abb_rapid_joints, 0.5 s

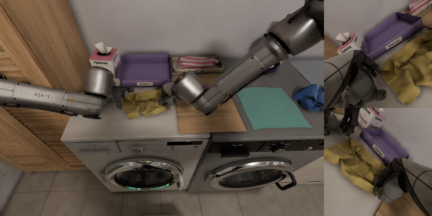R joints 103 40 -128 120 24 -46 121, 594 -24 34, 3 1 -100, 94 35 3, 0, tips 18 47 132, 25 60 135, 6 59 134, -11 57 131. L joints 73 62 -92 129 32 -75 105, 600 179 56, 3 0 -100, -99 -12 -3, 43, tips 14 -21 134, 25 -80 135, 7 -80 135, -11 -81 132. Torso joints 701. Base. Head 0 49. Camera 134 1 547, 66 0 -76, 0 -100 0
T_ROB_R: MoveAbsJ [103.0,39.7,-127.5,119.6,23.8,-45.7,121.0], vmax, fine, tool0;
T_ROB_R: g_MoveTo 0.0;
T_ROB_R: Set_thumb [18.2,47.5,131.8];
T_ROB_R: Set_index [24.8,60.4,134.9];
T_ROB_R: Set_middle [6.0,59.2,134.1];
T_ROB_R: Set_ring [-11.2,56.8,131.1];
T_ROB_L: MoveAbsJ [73.1,61.6,-92.3,129.1,32.4,-75.3,104.8], vmax, fine, tool0;
T_ROB_L: g_MoveTo 42.6;
T_ROB_L: Set_thumb [13.7,-21.1,134.2];
T_ROB_L: Set_index [24.7,-80.1,135.5];
T_ROB_L: Set_middle [6.6,-79.7,135.1];
T_ROB_L: Set_ring [-11.1,-80.8,131.6];
Set_torso [701.4];
Set_base [0.0,0.0,0.0];
Set_head [0.0,48.8];

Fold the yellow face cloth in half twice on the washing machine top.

T_ROB_R: MoveAbsJ [101.6,43.8,-128.4,115.4,14.8,-28.3,108.6], vmax, fine, tool0;
T_ROB_R: Set_thumb [19.2,59.4,126.8];
T_ROB_R: Set_index [23.3,51.2,131.6];
T_ROB_R: Set_middle [6.0,56.5,133.0];
T_ROB_R: Set_ring [-11.2,56.7,131.1];
T_ROB_L: MoveAbsJ [72.6,54.4,-91.9,128.8,33.0,-86.0,114.1], vmax, fine, tool0;
T_ROB_L: g_MoveTo 42.9;
T_ROB_L: Set_thumb [13.4,-21.2,134.1];
T_ROB_L: Set_index [24.7,-80.0,135.5];
T_ROB_L: Set_middle [6.6,-79.6,135.1];
T_ROB_L: Set_ring [-11.1,-80.7,131.5];
Set_base [0.1,0.0,0.0];
